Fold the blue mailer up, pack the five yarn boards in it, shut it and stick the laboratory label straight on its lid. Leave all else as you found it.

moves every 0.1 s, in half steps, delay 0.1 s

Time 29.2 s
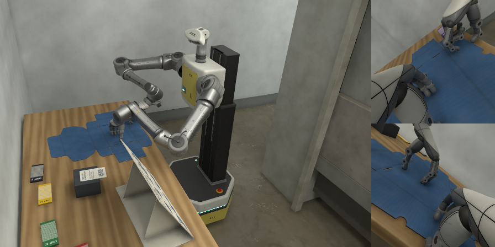C530 R432748676484598492412482456022t515524623i517577623m507547580r489543571e401679748 L415746634500600502552502415059t512487634i524412635m506411635r489410631e501719577

R497496496t502511498 Lm500498501
R497494496
R497492496499500502500 Li501500500
R497492496
Lm501498501
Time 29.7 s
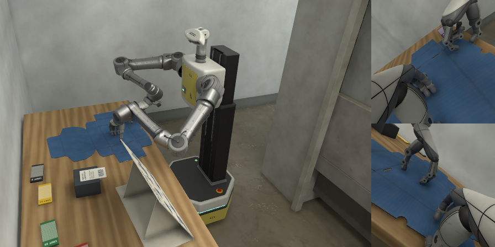C530 R432747676483598492412481456020t515525623i517577623m507547580r489543571e401679748 L415746634500600502552502415059t512487634i524412635m506411635r489410631e501719577

R497494496t502509497
R497492496
R497492496
R497492496
R497492496 Li500499501
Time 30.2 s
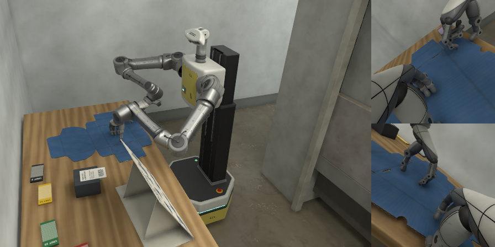C530 R432746676483598492412481456020t516525622i517577623m507547580r489543571e400678748 L415746634500600502552502415059t512487634i525412635m506411635r489410631e501719577

R497492496
R497492496
R495492496t502508497 Lm501499501
R497494496
hold
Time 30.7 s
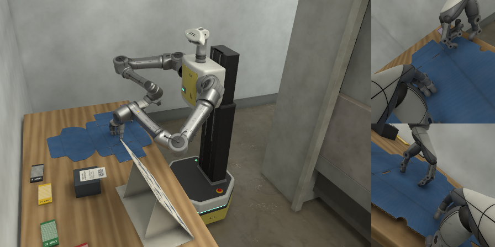C530 R432744676483598492412481456019t516526622i517577623m507547580r489543571e400677748 L415746634500600503552502415059t512487634i525412636m506411635r489410631e501719577

Rt500498501 Li500498500
R498500499t499493502 Lt500499501
Rt499493502
R498500499
R498498499 Lm501500501
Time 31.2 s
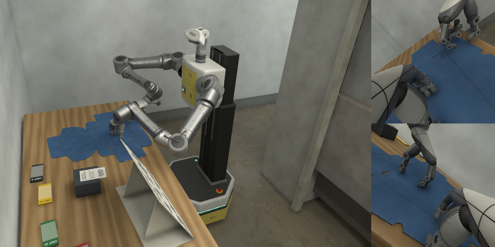C530 R431744675483598492412481456019t516526622i517577623m507547580r489543571e400677748 L415745634500600502552502415059t512487634i525412636m506411635r489410631e501719577

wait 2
Li500498500
Lt500499500
Rt499496500i499504500 Lt499504500i500493500m501496501r500497500
R503498499498500504500t499495500e501490489 L506514501t499508499i500488499m502491500r500493500
R507496499497500507500e499484479 L506510501t498513499i500484498m502486500r500490500
R509492500494498508500e502482477 L506504501t497519498i500485498m502481500r500489500
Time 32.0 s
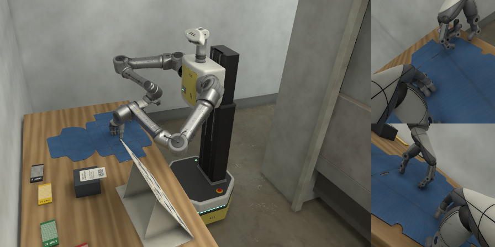C530 R431744675482598491413480456025t515522622i517580623m507547580r489543571e400676747 L415746634500600502552502415063t512487634i525406636m507410635r489407631e501719577

R511492501494498508500i500501500e502484477 L504500502t497520498i500491500m501477500r500490500
R508492502496500509500e502484472 L501498503t498512499i500494501m500476498r500490500
R508490502495500511500e504484469 Lt499505500i500499502m500479497r500491500
R513492501495498511500e504488469 L498500504i500499501m499498500r500494500
R511492501496498509500e505486471 L496498505500498500500i500499500m499507502
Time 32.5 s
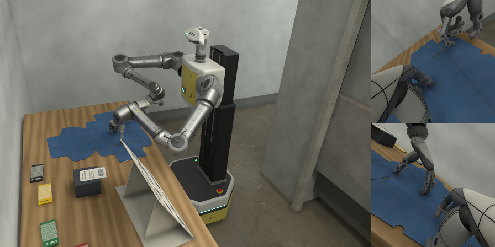C530 R433742675474596486415471456027t515521622i517581623m507547580r489543571e401671740 L415746634501600502552501415104t509511632i525389635m508379633r489390632e502718577

R511496501496500509500e505488471 L495500506m499510502
R508494502497500507500e506486474 L495500506m499505501e490500507
R506494501497500505500e505484476 L496502505498500499500i500499500
R504500502498500504500e503490484 L498504504
R501496498
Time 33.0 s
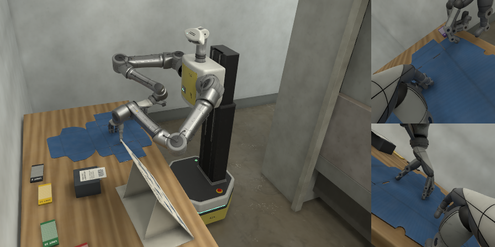C530 R435741675468593483418464456027t515520622i517581623m507547580r489543571e402668732 L413746635500600502553502415104t509511633i525388635m507387635r489387632e500719578

hold
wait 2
L500504500
L500508500
L500510500m499499501
L502510501
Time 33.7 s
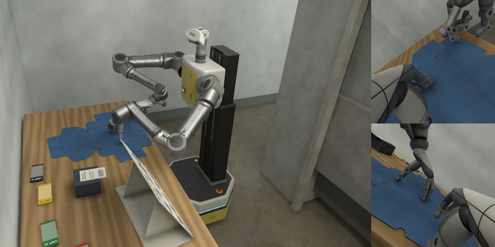C530 R435740674467593482418462457027t515520622i517581623m507547580r489543571e403667730 L413746635500600503552502415104t509510633i525389635m507388635r489387632e500719578

Lm498498501
L500512500
L500510500
L500508500
L500506500m498497501
hold
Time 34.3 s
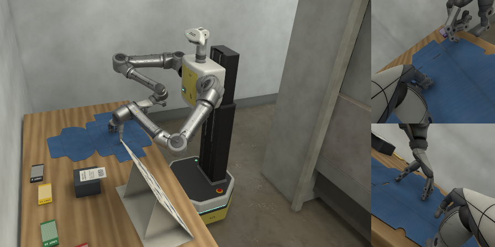C530 R435740674467593482418462457027t515520622i517581623m507547580r489543571e403667730 L413746635499600504552503415104t509510633i525389635m507388635r489387632e500719578

R501498503
hold
L499504502
Lm497497501
hold
L502506501
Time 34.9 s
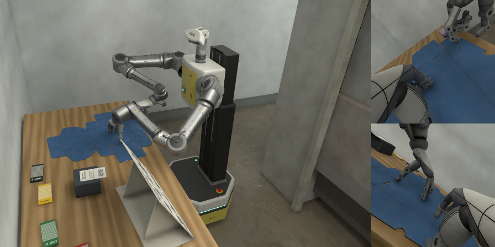C530 R435740674467593482418462457027t515520622i517581623m507547580r489543571e403667730 L413746635500600503552503415104t509510633i525389635m506387636r489387632e500719578

hold
hold
Lm499498500
hold
hold
Lm500498500
hold
L500508500
Lm500499500
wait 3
Lm499500501
L502506501
L503506499496502498500
L504506497496504498500
L504508495497504496500
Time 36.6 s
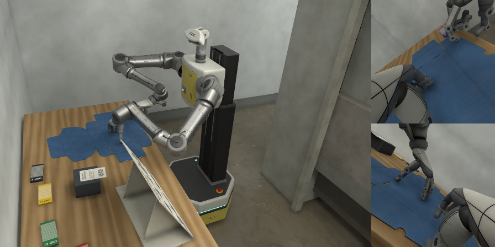C530 R435740674467593482418462457027t515520622i517581623m507547580r489543571e403667730 L413746635499600503552503415104t509510633i525389635m506386635r489387632e500719578

L504506495497504496500m500502501
L504506495497506496500m501503502
L504506495497506496500m501504502
L504508495497506496500m502506502
Lm502507502
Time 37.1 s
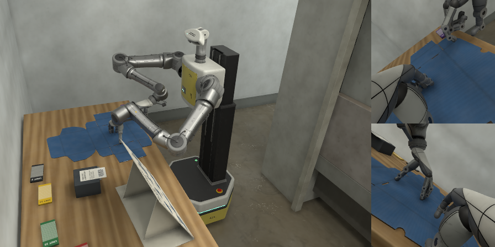C530 R435740674467593482418462457027t515520622i517581623m507547580r489543571e403667730 L413746634500600504548503413104t509510633i525389635m505383635r489387632e500718577

L505506498m503509502
Lm503510502
Lm503511502
L504508500m503512502
hold
Lm502512502
Lm502513502
hold
L502500501497500501500m502513502
L504500500494502504500t500499500m501513502
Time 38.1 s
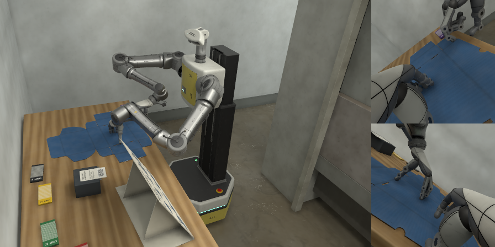C530 R435740675467593482418462457027t515520622i517581623m507547580r489543571e403667730 L413746633499600504547504412104t509510633i525389635m507386635r489387632e500718577

L506500501490502507500m500510501
L505498503490502513500
L505498509491502515500t500501500m499505500
L503498512491502515500m499501500
L502500514491500514500m499497499
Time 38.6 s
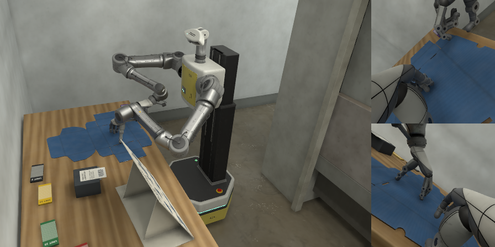C530 R435740674467593482418463457027t515520622i517581623m507547580r489543571e403667730 L414746634489599498546503411101t509510633i525389635m507397636r489387632e503720576

L500500513495500511500m500494499
L500500509497500507500m500492499
hold
hold
Lm499498500
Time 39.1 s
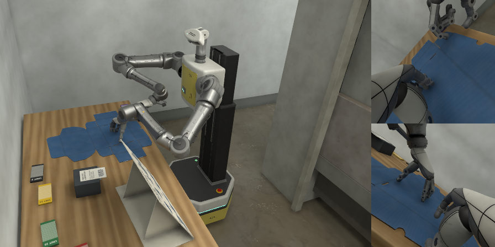C530 R435740674467593482418462457027t515520622i517581623m507547580r489543571e403667730 L413746636482598494546503411104t509510633i525389635m507388635r489387632e504722577

Li500498499
L502502501i500497499
L502506501
L502510501i500496499
L501512503
hold
L501508503m501501500
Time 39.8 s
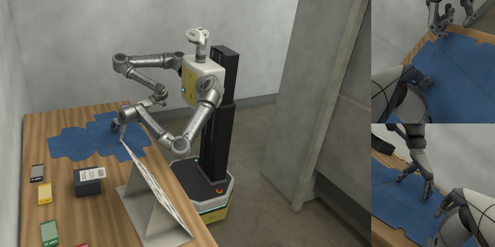C530 R435740674467593482418462457027t515520622i517581623m507547580r489543571e403667730 L413747636481598495545504411104t509510633i524387635m506387635r489387632e505722577

hold
Lt500499500
hold
L501506503m501501501
Li501498500
hold
L501508503t500498501i501499500
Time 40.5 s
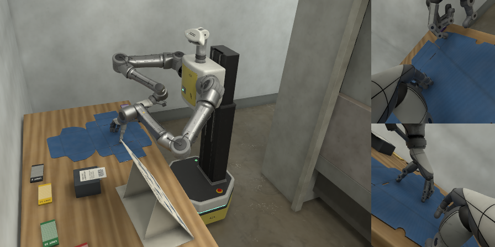C530 R435740674467593482418462457027t515520622i517581623m507547580r489543571e403667730 L413747636481598495545504411104t509511632i524387635m506387635r489387632e505722577

hold
Li501499500
hold
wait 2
L501506503497500501500i501499500
L503506504496500505500t500498501
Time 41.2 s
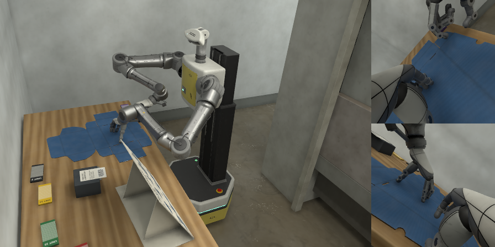C530 R435740674467593482418462457027t515520622i517581623m507547580r489543571e403667730 L413747636481598495546505411104t509511633i525387635m507388635r489387632e505723577

L504508502497500507500
L504506502497502507500
L504506500497502505500t500497501i501500500m500499500
L504506497497504501500
L504506495498504499500
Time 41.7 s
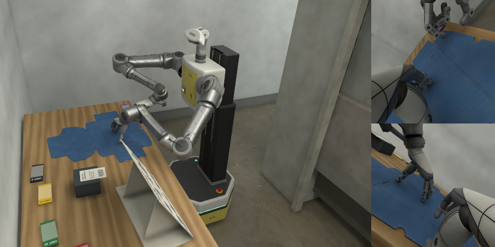C530 R435740674467593482418462457027t515520622i517581623m507547580r489543571e403667730 L414747636475597493545505411104t509510633i525387635m507388636r489387632e508724577

L503506493500504500500
L504506491500504500500i501502501m500501500
L504508491500506500500i501503501
L504508491t500501500
L504506491503506499500i501504501
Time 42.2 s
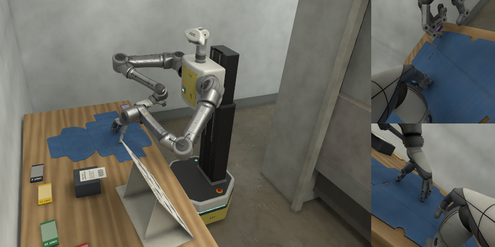C530 R435740675467593482418462457027t515520622i517581623m507547580r489543571e403667730 L414747634474596493542504409104t509508634i525385634m507387636r489387632e508723576

L504506491t500502499
L506506492501504498500i501503501
L505508494t500502499
L502508496500502500500
hold
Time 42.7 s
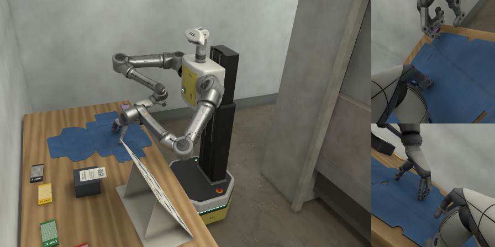C530 R435740675467593482418462457027t515520622i517581623m507547580r489543571e403667730 L415747633474596494539505408104t509509633i525389635m507387636r489387632e509722575

L504506497i501500500
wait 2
Lt500499500
hold
R500500500 L501506498501498498500t501494502i501502501m500502500r500501500
R488500503501500498500e498476508 L502498496502494496500t501491502i500505501m500505500r500505500
R471498504502500496500 L503490495501490494500t502488502i500508501m500508500r500508500
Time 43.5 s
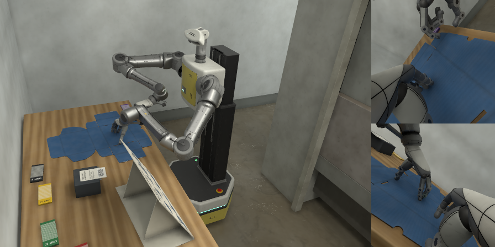C530 R435740674467593482418462457027t515520622i517581623m507547580r489543571e403667730 L415747633474596494539505408104t509509633i525388635m507388636r489387632e509722574

R457496507503500495500 L501480489502482490500t502488501i500511501m500510500r500510500
R448498511503500493500 L499472488503478488500t501491500i500510500m500510500r500510500
R444496511504502491500 L500474485501476489500t501493499i500509499m500510500r500510500
R445496510504502491500 L503482484501474489500t501492500i500509500m500511500r500510500
R447496509503500493500 L505490480502474492500t500497500i500503500m500505500r500504500
